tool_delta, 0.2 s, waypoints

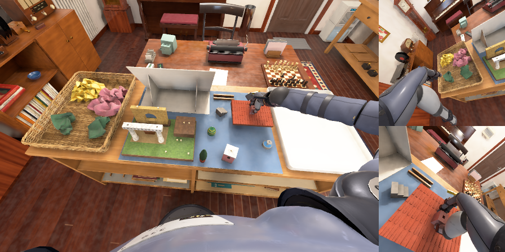R 328 593 502, 0 100 0, 9 0 100, 21, tips 15 28 124, 23 63 126, 6 64 125, -10 42 56, -22 42 51. L -523 241 177, 0 100 0, 20 0 -98, 96, tips 15 12 123, 21 -106 124, 4 -106 125, -13 -107 122, -28 -104 102. Base. Head -11 56. Camera 705, 0 83 56, 100 0 0

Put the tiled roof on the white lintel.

R512484474500500500485t502522493i498488496m500492497r500500500l500500500 L500500500 B500500500
